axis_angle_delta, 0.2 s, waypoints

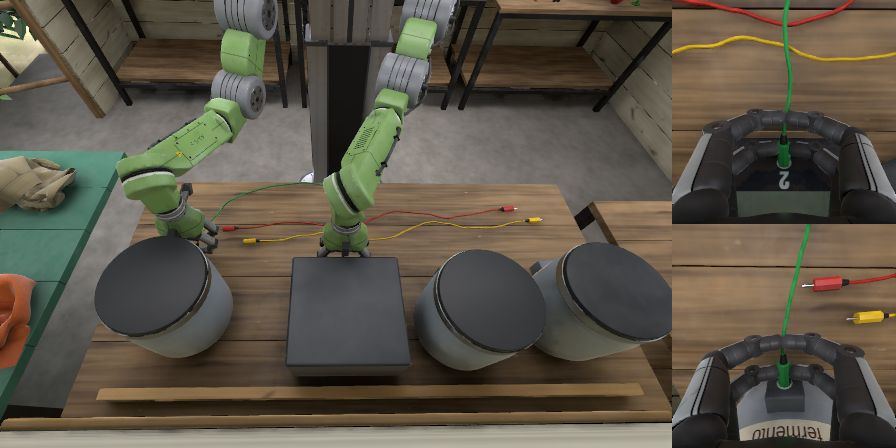R 571 -385 42, -1 1 -100, -2 100 1, 0, tips 18 -7 131, 18 5 131, -18 12 130, -18 -12 130. L 605 -39 40, 0 0 -100, 4 100 0, 0, tips 18 7 130, 18 -5 131, -18 -12 129, -18 12 129. Base. Camera 943 -80 709, -55 3 -84, 2 100 2

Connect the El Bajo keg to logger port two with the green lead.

right position: 0.1 0.0 0.2; rotation: -0.49 -0.67 0.55 0.2; thumb: 0.0 1.8 -1.5; index: 0.0 -2.7 -2.4; middle: 0.0 -2.5 -1.8; ring: 0.0 2.6 -1.9
left position: 0.0 0.0 0.1; rotation: 0.30 0.04 -0.95 0.2; thumb: 0.0 -1.7 -1.4; index: 0.0 2.7 -2.2; middle: 0.0 2.5 -1.8; ring: 0.0 -2.5 -1.7
base: 0.0 0.0 0.0
